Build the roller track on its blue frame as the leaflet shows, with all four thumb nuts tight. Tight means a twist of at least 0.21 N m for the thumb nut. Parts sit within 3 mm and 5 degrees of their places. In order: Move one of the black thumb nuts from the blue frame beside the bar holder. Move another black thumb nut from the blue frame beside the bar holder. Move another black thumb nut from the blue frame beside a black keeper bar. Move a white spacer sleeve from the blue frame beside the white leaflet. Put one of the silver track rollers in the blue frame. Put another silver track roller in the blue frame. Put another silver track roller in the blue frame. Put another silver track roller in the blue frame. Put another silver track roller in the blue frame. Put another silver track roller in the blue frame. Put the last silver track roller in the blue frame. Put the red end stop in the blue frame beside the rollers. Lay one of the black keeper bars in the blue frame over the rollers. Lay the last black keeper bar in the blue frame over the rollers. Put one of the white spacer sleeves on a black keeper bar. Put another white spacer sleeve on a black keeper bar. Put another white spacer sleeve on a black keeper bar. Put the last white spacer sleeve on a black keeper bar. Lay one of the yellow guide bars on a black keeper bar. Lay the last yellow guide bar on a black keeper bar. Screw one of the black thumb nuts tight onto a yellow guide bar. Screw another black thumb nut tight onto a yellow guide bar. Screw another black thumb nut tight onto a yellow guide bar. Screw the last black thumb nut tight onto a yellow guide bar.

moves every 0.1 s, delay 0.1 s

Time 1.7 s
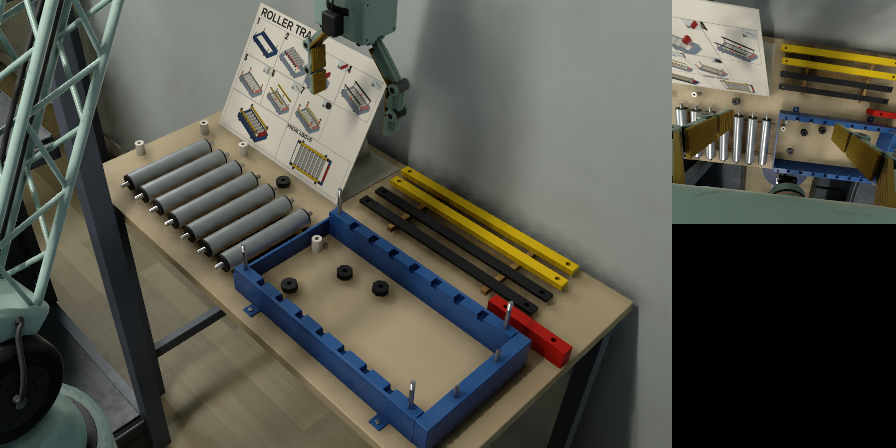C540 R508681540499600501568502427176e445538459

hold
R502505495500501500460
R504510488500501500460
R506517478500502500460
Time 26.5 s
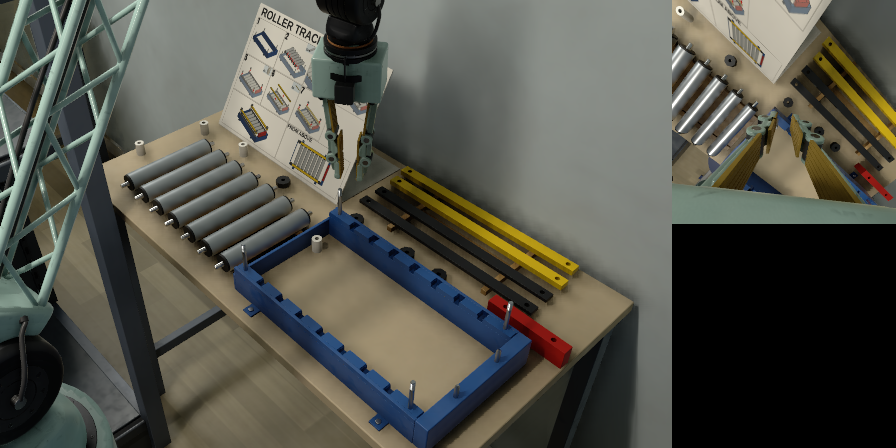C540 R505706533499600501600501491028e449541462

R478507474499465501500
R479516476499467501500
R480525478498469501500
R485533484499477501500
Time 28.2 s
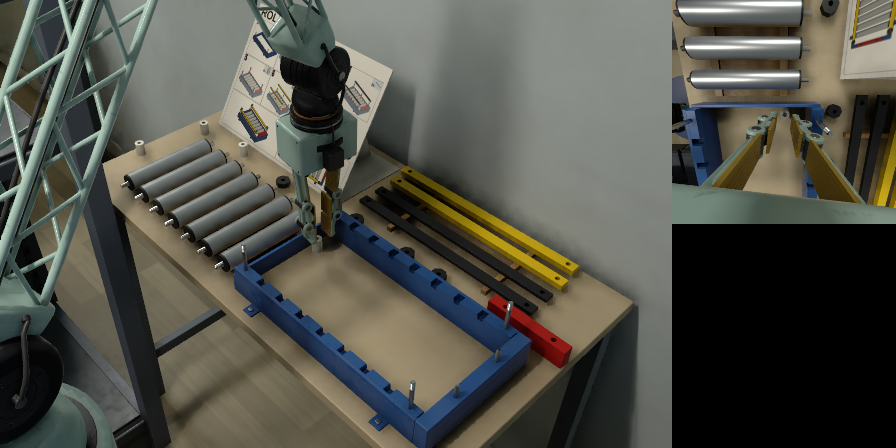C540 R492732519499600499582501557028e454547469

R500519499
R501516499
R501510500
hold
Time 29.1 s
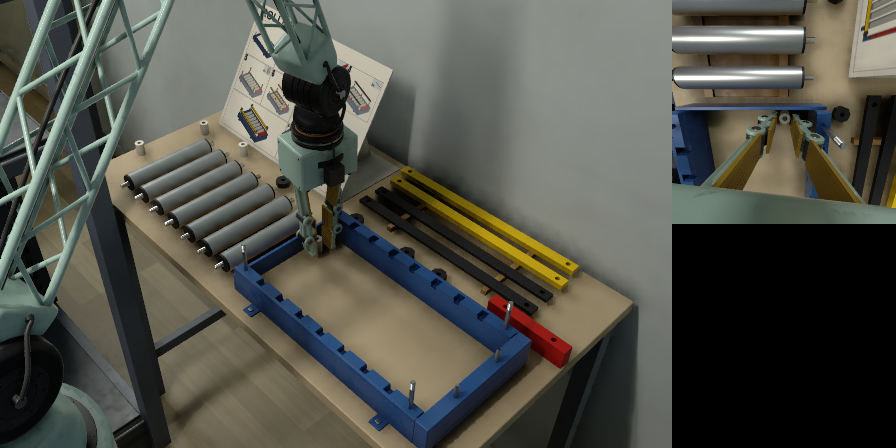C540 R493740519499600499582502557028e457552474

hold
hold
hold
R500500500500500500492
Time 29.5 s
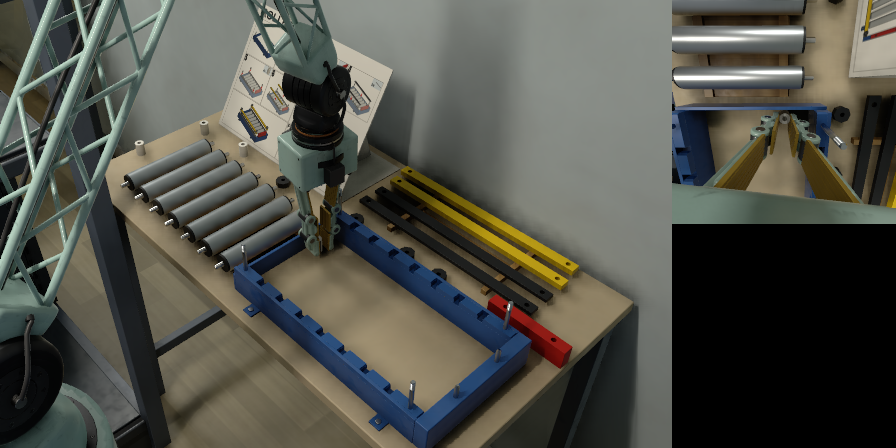C540 R493740519499600499582502557018e457552474

hold
hold
R499493500
R499483501
R501468501
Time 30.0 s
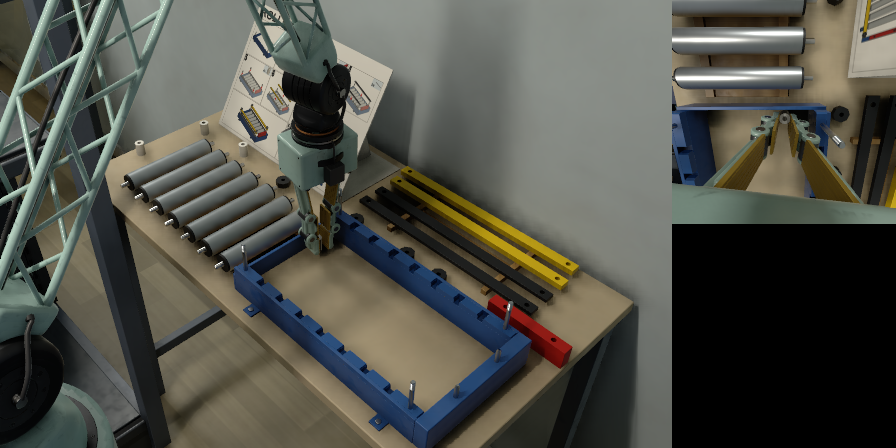C540 R492738519499600499582502557018e457551473

R503457502
R503449505
R503450512
R504458523
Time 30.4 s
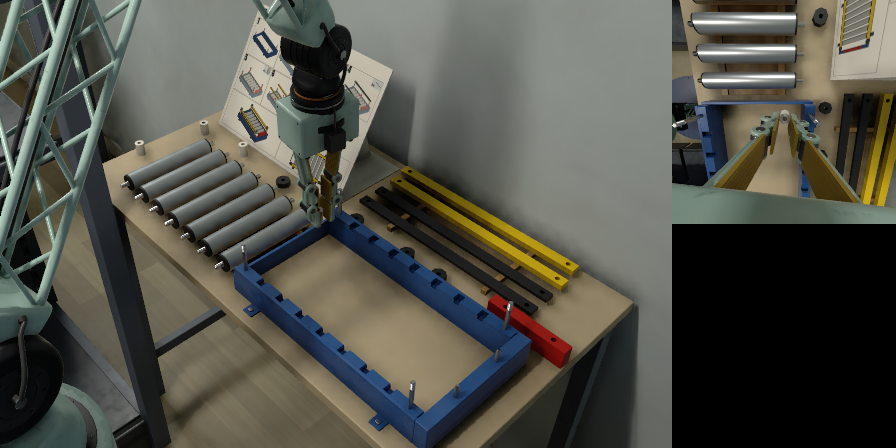C540 R493720520500600500582500557018e450543464

R506471533
R507489541
R507506542
R506525538
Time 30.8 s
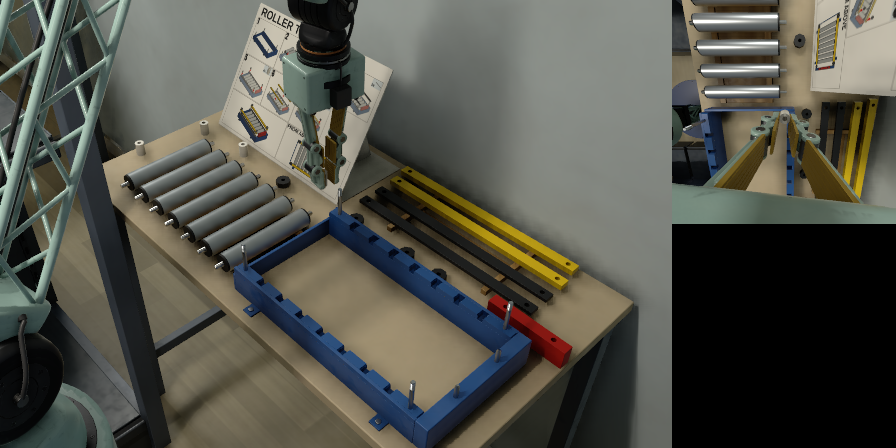C540 R496710534499600498582502557018e446541465

R505540531
R504548521
R502549512
R501543505
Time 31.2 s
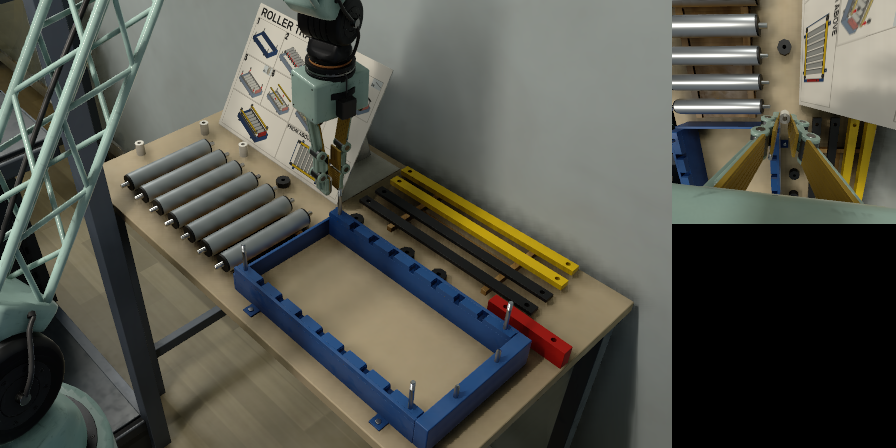C540 R498726545498600497582503557018e453553479

R501536501
R500524499
R500515500
R500506500
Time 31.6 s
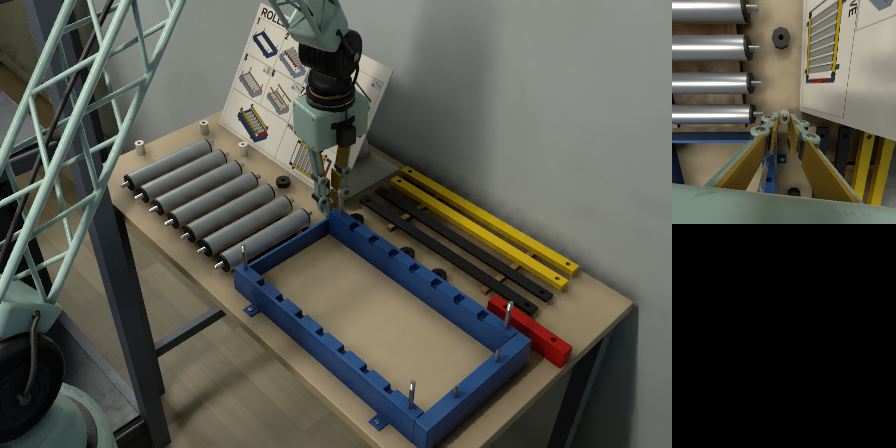C540 R498739546499600499582502557018e458561486

hold
hold
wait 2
R500501500500500500514
R500501500500500500510
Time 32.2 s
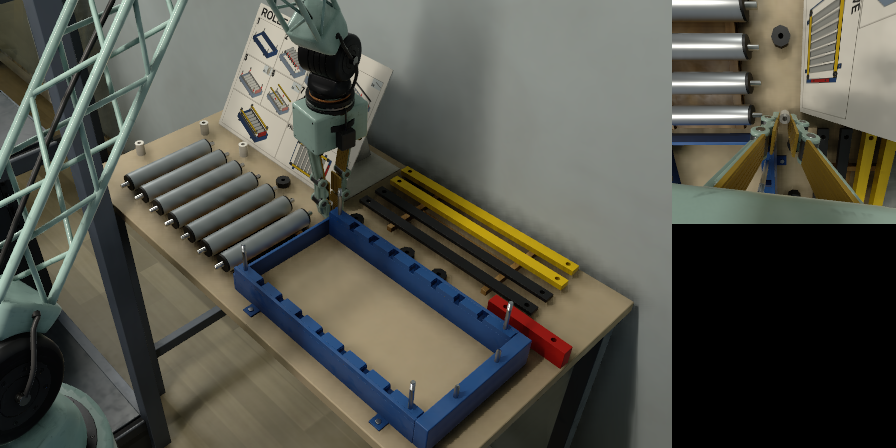C540 R498740546499600499582502557018e458561486

hold
hold
hold
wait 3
R500493500
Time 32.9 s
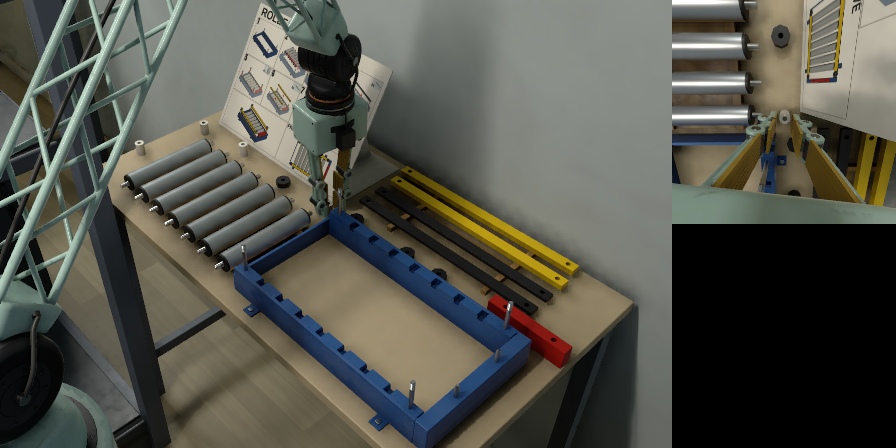C540 R498740546499600499582502557028e458561486

R499485500500500500515
R499477499
R498475499500502500500
R494477495500509501500
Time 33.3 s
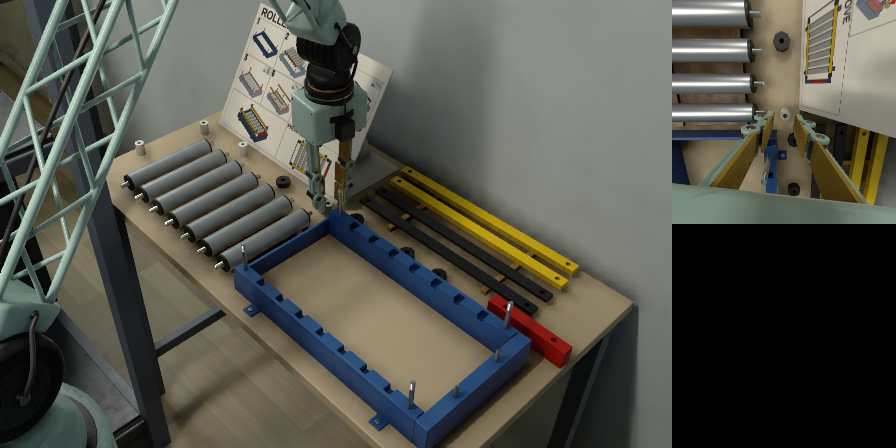C540 R498732545499600499583501556043e455556482

R488481490500517501500
R482485485500524500500
R477487483499529500500
R475490482499532501500
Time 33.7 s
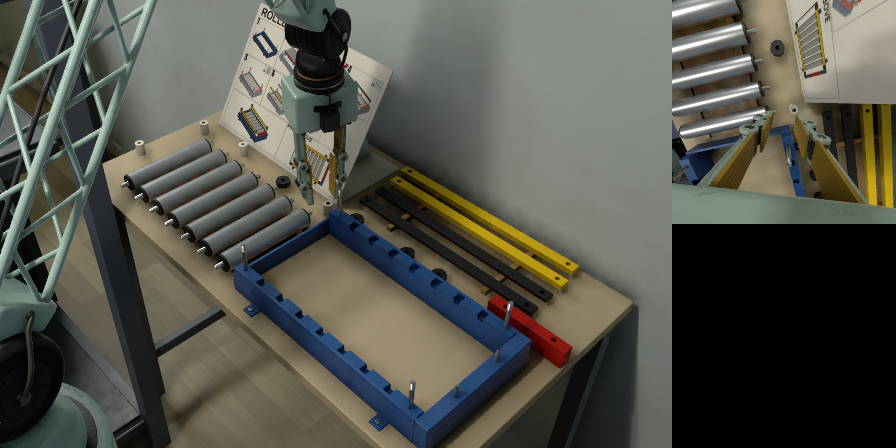C540 R491725540499600500596501527043e449549476

R475493481499533501500
R475496480499533501500
R476497481499533501500
R475499481499533501500
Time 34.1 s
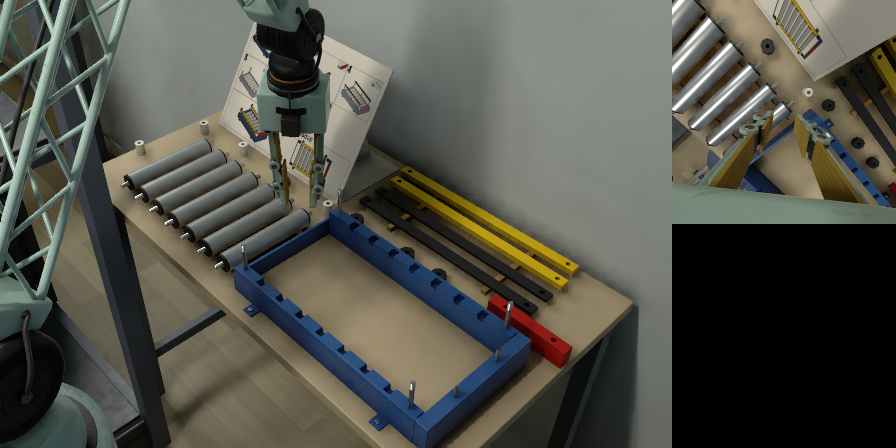C540 R481723533499600501599501485043e444545472

R475500482499532501500
R475502483499530501500
R478504484500527501500
R482507487500522501500
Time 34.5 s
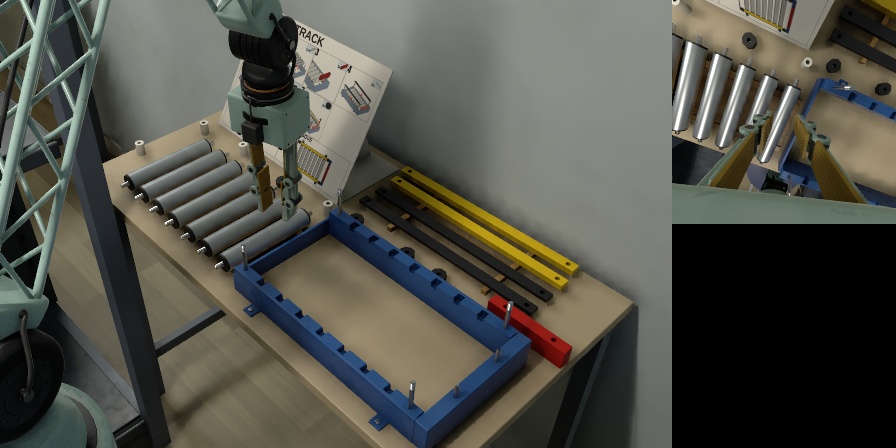C540 R471723526500600501582501443043e438541468

R487509490500517501500
R493510494499510502500
R497509497
hold
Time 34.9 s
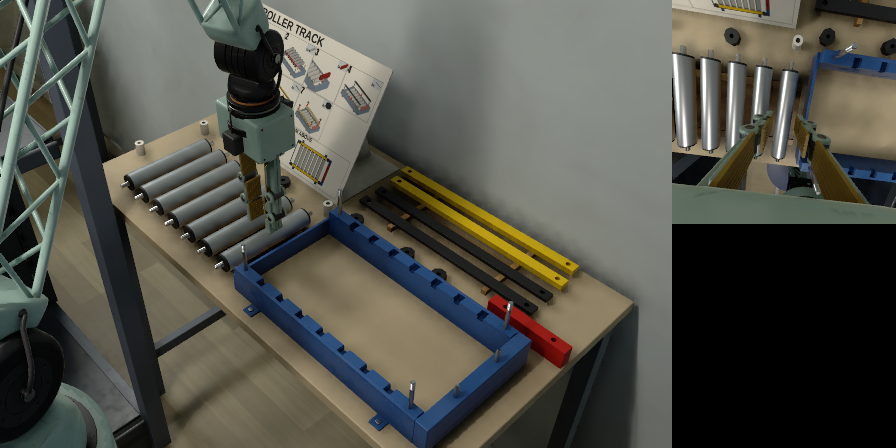C540 R467727522499600502568502427043e437540469

R500502500
hold
hold
hold
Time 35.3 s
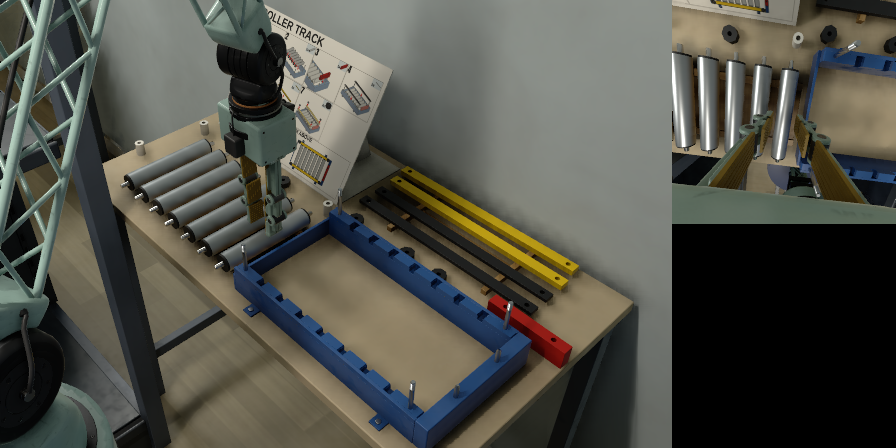C540 R467728522498600501568502427043e438541470

R499506499
R499512499
R499518499
R499519500
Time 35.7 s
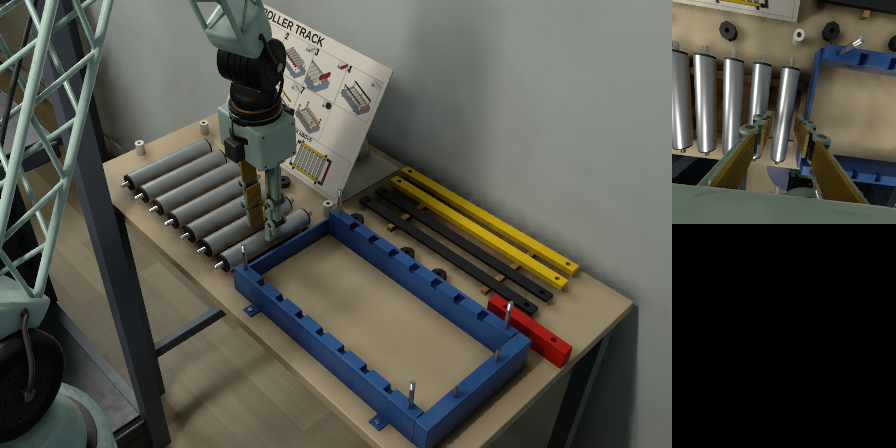C540 R466732522498600501568502427043e439543473

R500516500
R500510501
R500504500
hold
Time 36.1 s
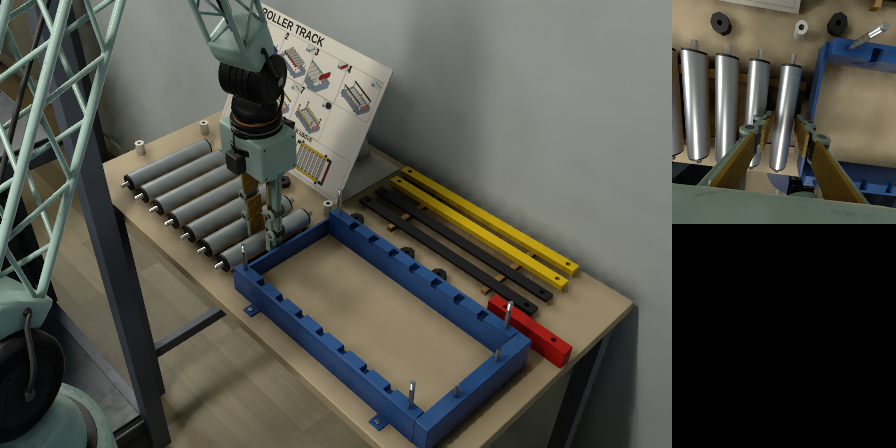C540 R466737522498600501568502427043e441546476

hold
R500500501500500500487
hold
R500500500
hold
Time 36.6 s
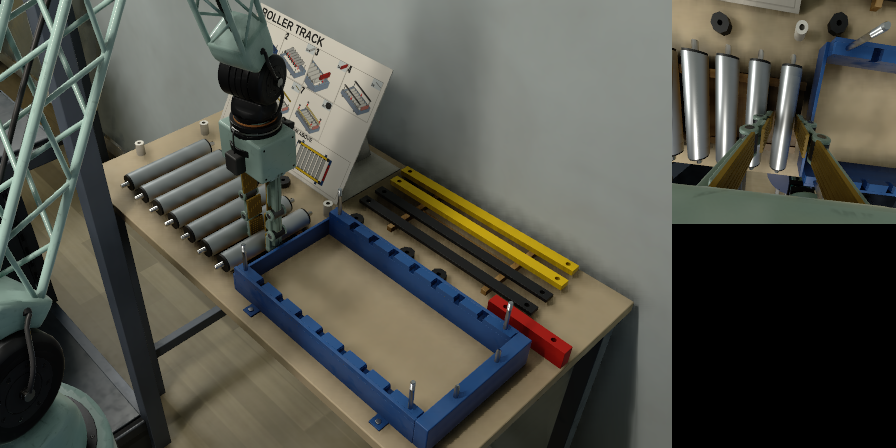C540 R466737522498600501568502427043e441546476

hold
hold
hold
R500500500500500500490
hold
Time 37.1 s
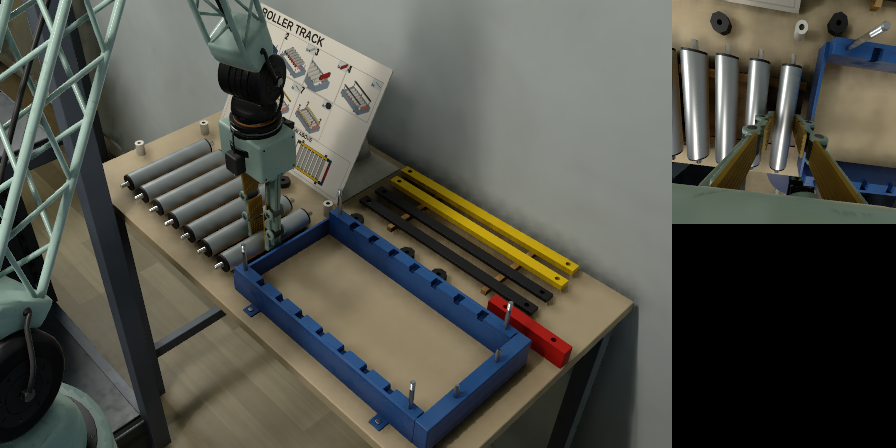C540 R466737522498600501568502427037e441546476

hold
R500493501
R501483501
R501468499
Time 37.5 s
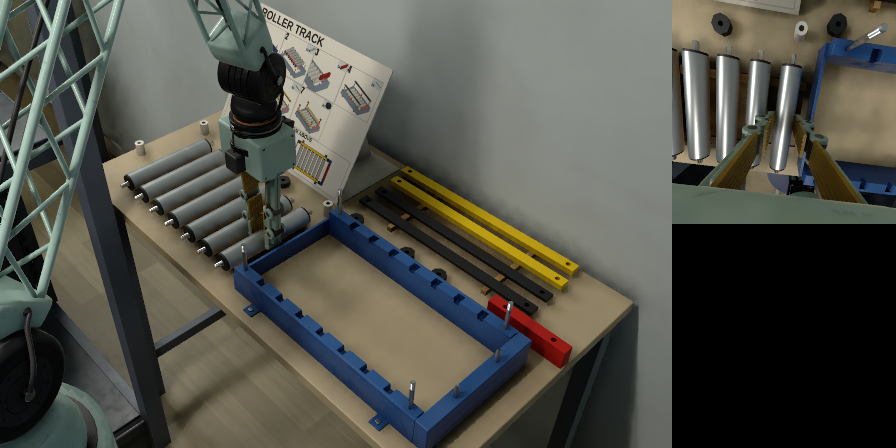C540 R466735522498600501568502427037e441546476

R503457496
R507450491
R513450487
R522456479
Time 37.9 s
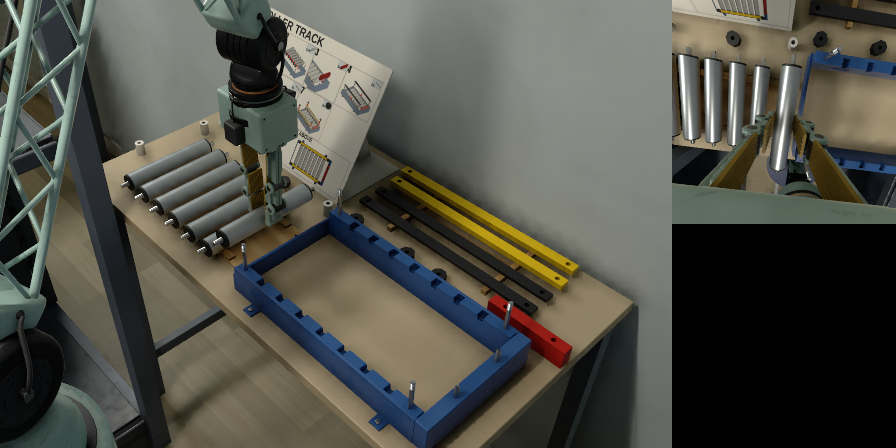C540 R468718520499600501568502427037e435537463

R530465472
R536476466
R538485462
R540493460
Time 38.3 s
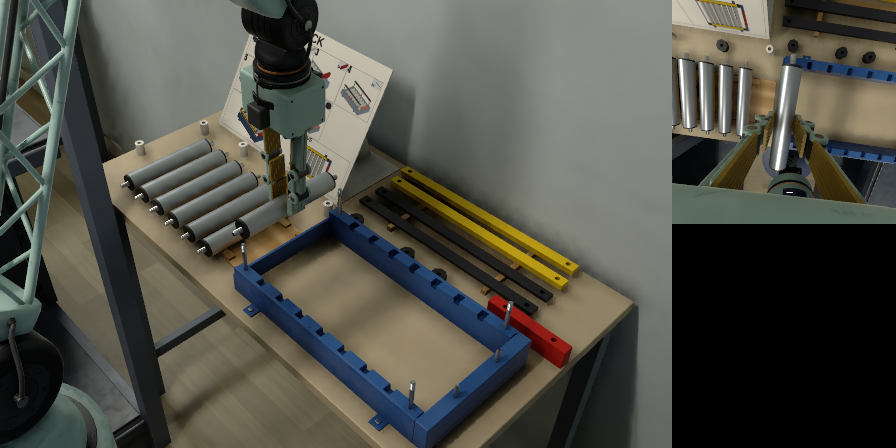C540 R481704508497600502568504427037e435530447

R540498459
R540501458
R540503458
R540504458
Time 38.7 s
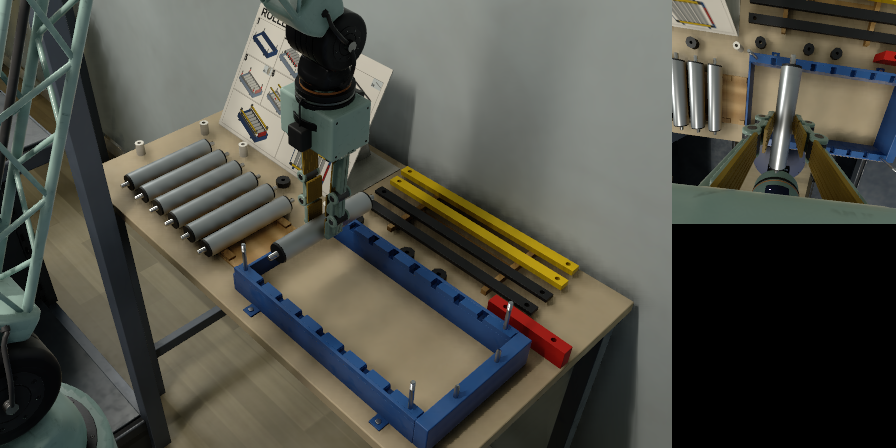C540 R497704490497600503568504427037e441529438

R540504458
R541503458
R541502458
R541503458
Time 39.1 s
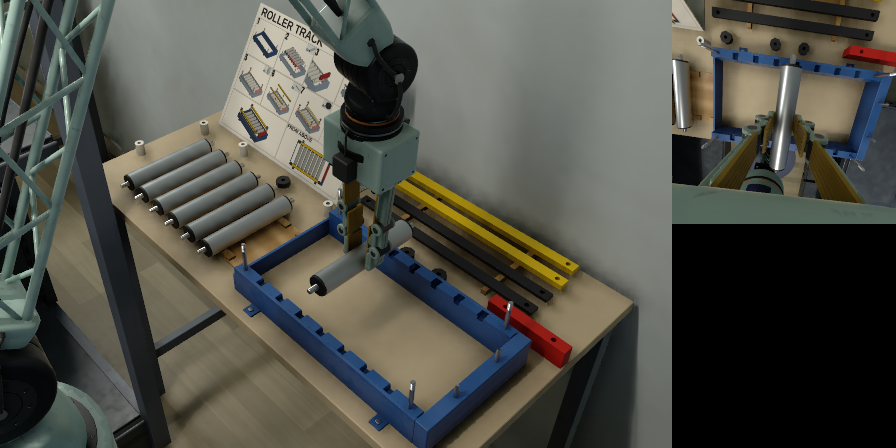C540 R516705471497600503568504427037e452530429

R541505458
R541508459
R539512460
R535520464
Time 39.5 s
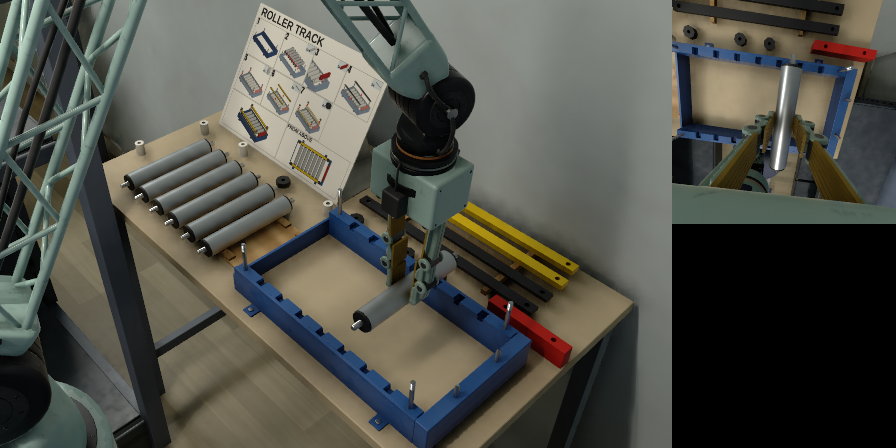C540 R530708456497600502568504427037e460532424

R530525471
R520529482
R510529491
R503523497
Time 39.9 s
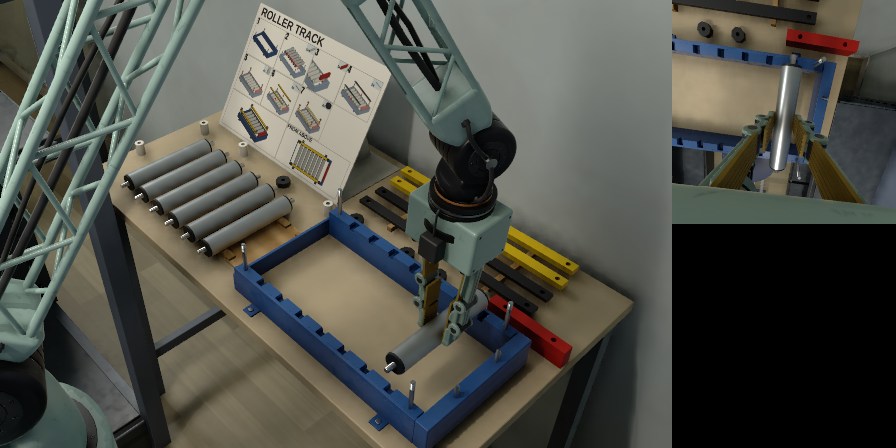C540 R541720445497600502568503427037e476540421

R500515499
R499506500500500499500
hold
hold
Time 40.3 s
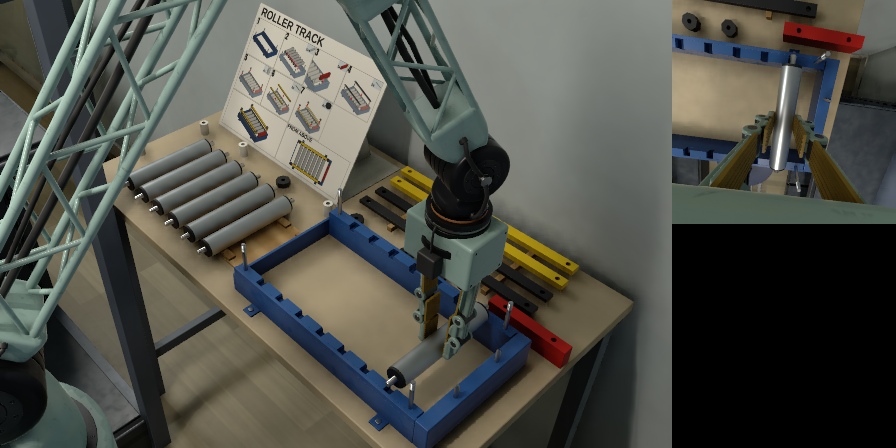C540 R541724445499600501568502427037e478542422

hold
hold
R500506500
R500512501
R500514501
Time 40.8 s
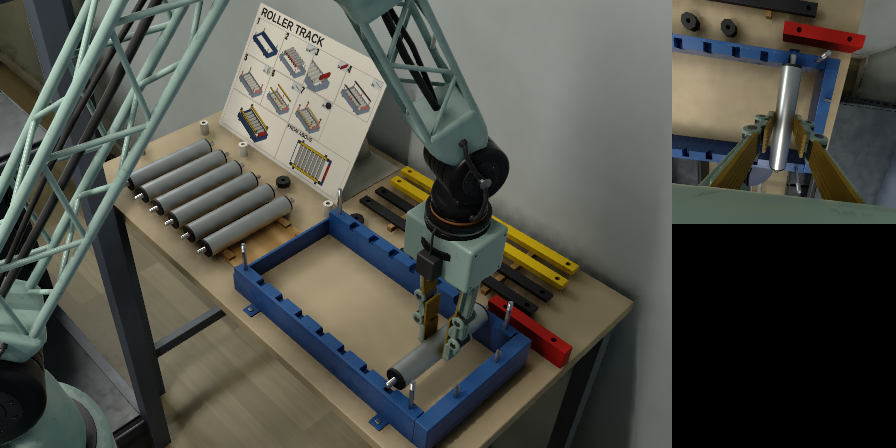C540 R541726445499600501568502427037e479542423

R500510500
R500505500
hold
hold
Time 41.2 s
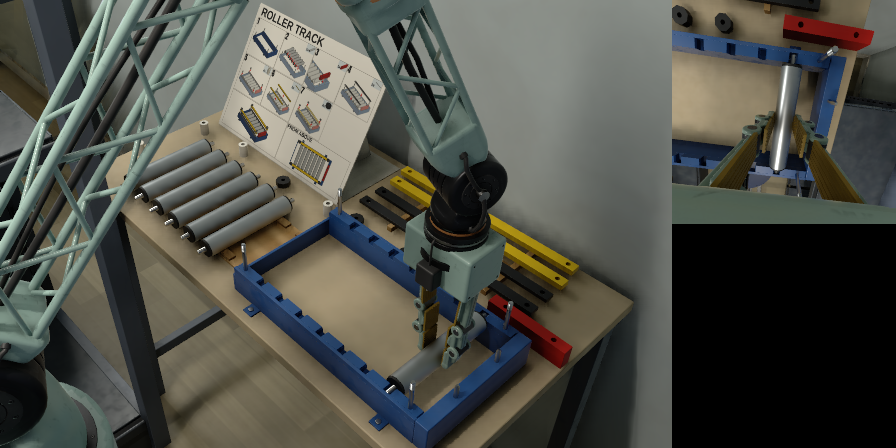C540 R541730445499600501568502427037e482545424

hold
R500500499500500500514
R500500499500500500504
R500500500
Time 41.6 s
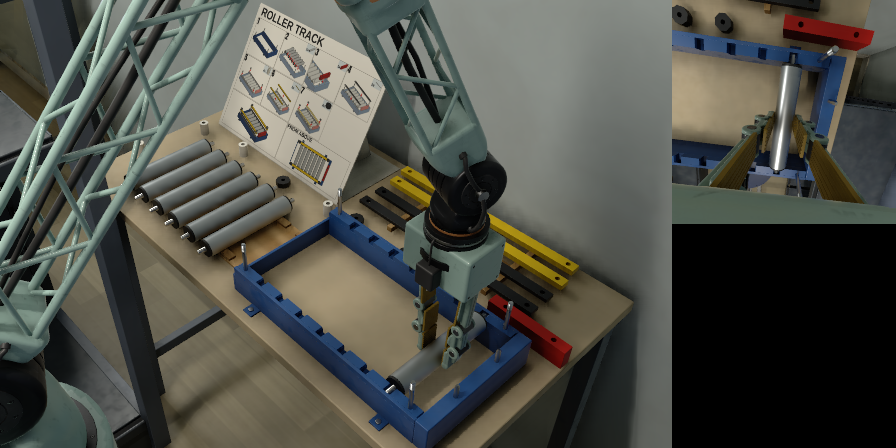C540 R541730445499600501568502427044e482545424

hold
hold
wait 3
R500492500
R500484500500500500505
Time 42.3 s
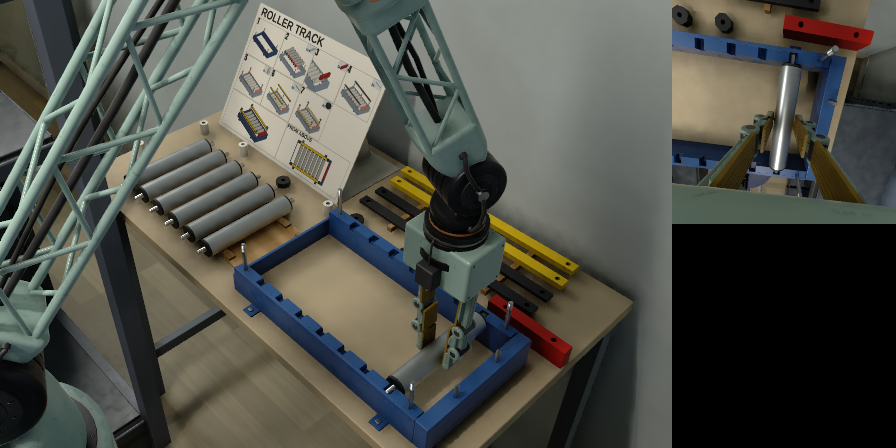C540 R541730445499600501568502427041e482545424

R498477501
R496477506
R486481515500500500497
R476486525
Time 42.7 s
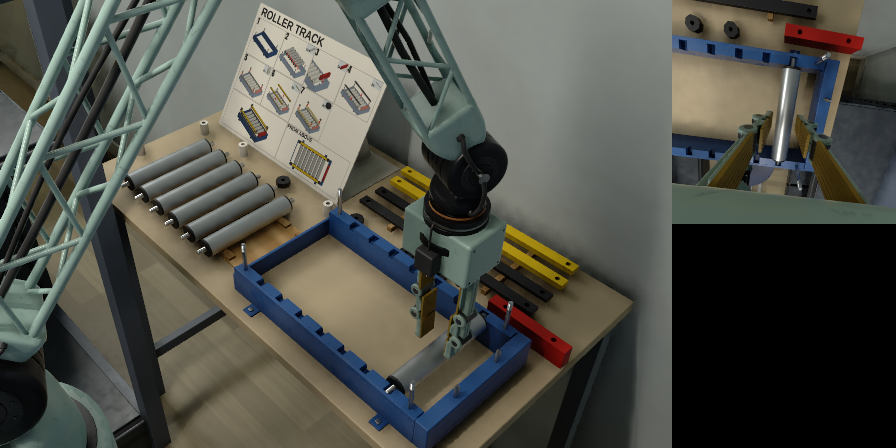C540 R540720447499600501568502427046e474539423

R466492534
R462496539500500501507
R461499542
R460501542
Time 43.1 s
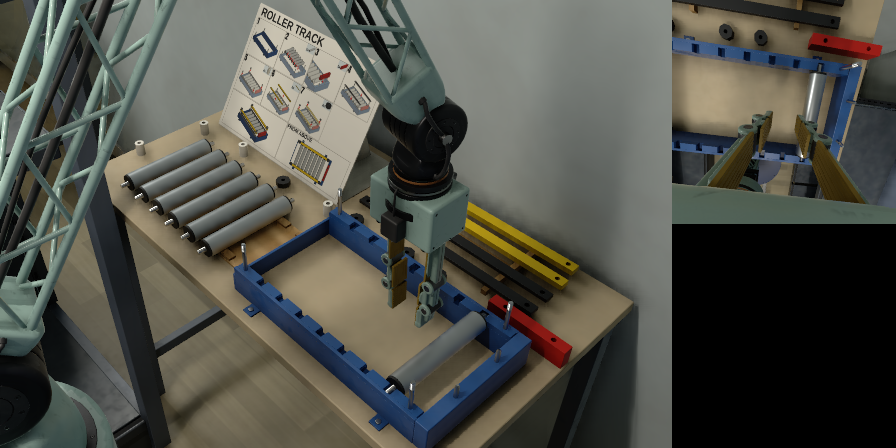C540 R526717461500600500568500426044e464536431

R459501540
R458501539
R458502541
R459503543
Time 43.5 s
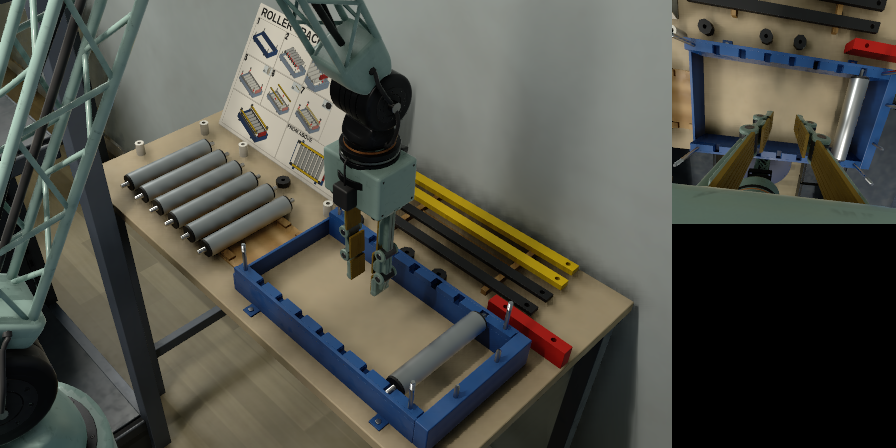C540 R509718478500600500568499426043e454534441

R460502542
R461501541
R461502540
R462505540
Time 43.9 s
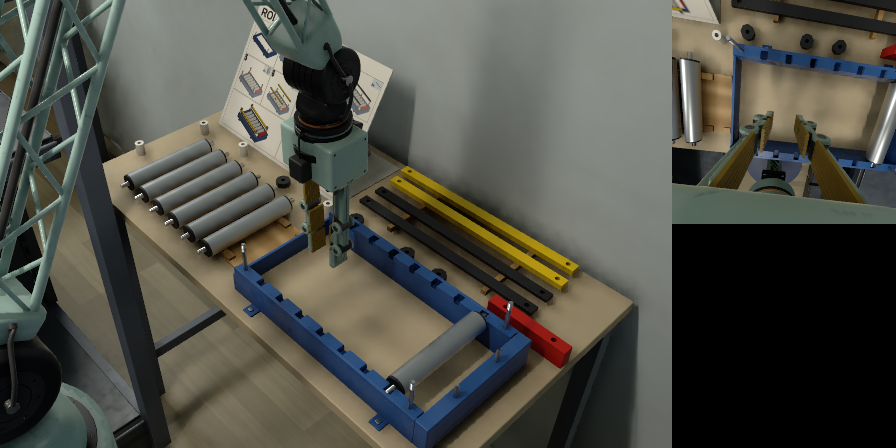C540 R493718495501600500568499427043e446535450

R462505540
R461504541
R459504542
R459505541
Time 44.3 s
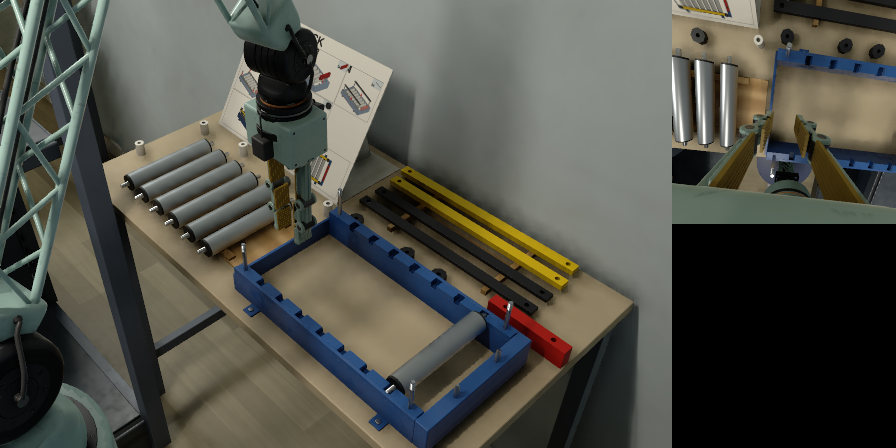C540 R479720510500600500568499426043e440536458

R461507539
R466509536
R473512531
R479514523
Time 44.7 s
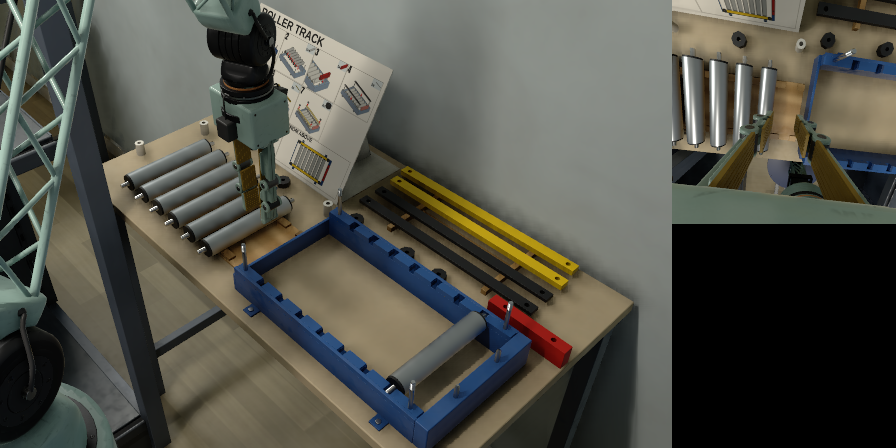C540 R463722526500600500568499427043e432539469

R488513513
R495511505
hold
hold
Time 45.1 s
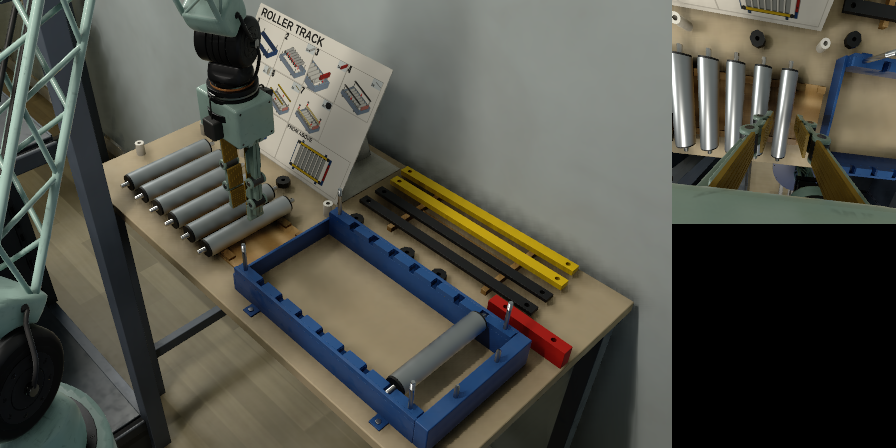C540 R457727532500600500568500427043e431543476

R500500500
hold
hold
hold
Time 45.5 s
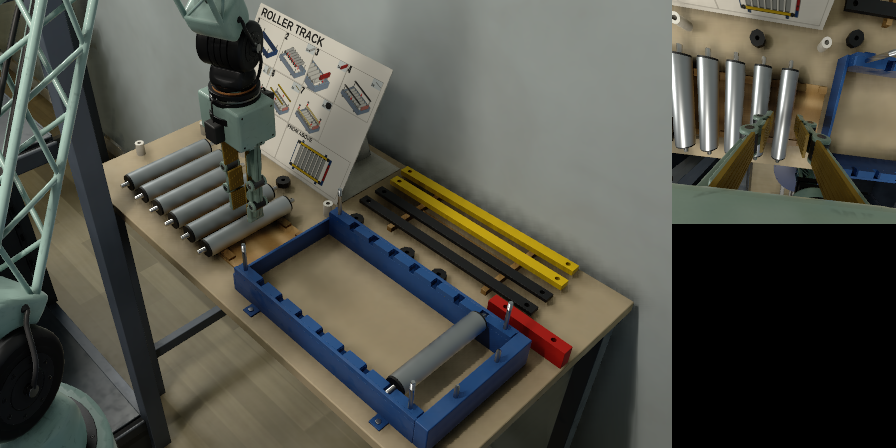C540 R457728532499600501568502427043e432543476

R500505501
R499511500
R499518500
R499519500
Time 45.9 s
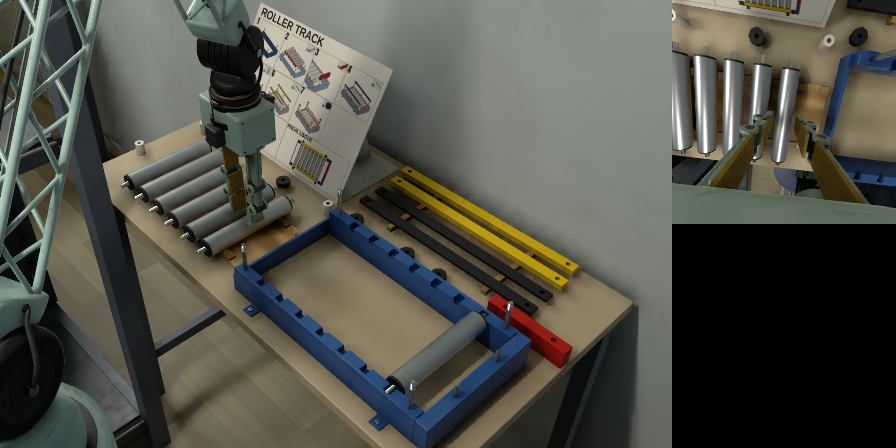C540 R457732533499600501568502427043e433545478

R500516500
R500510499
R500504499
hold
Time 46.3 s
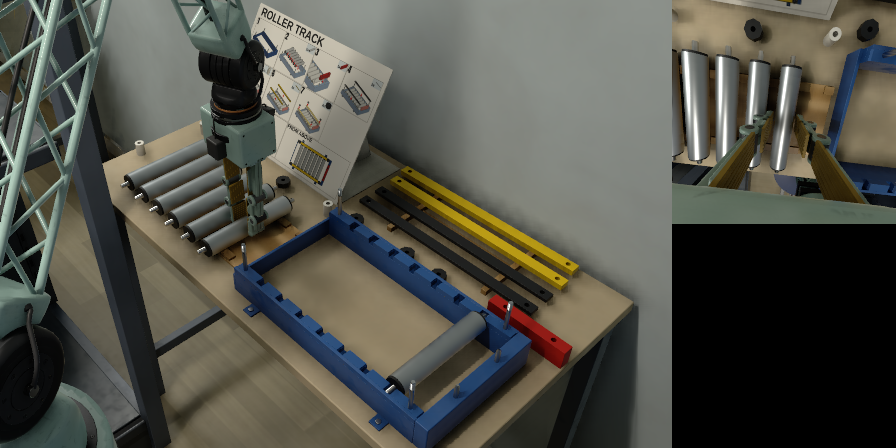C540 R457737532499600501568502427043e434548482

hold
R500500500500500500487
hold
hold
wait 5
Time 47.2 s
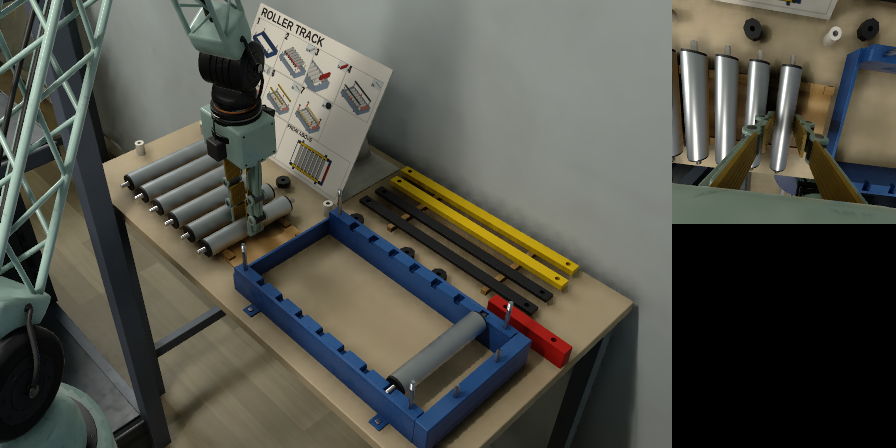C540 R457737532499600501568502427037e434548482

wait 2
R500493500500500500490
R500483500
R501468499
R504457497
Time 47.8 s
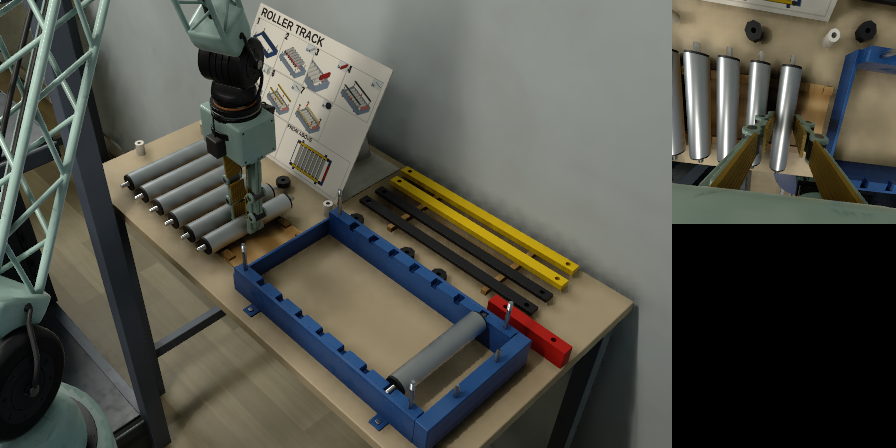C540 R457733532499600501568502427037e432544477

R509451491
R515451485
R523457477
R530467470
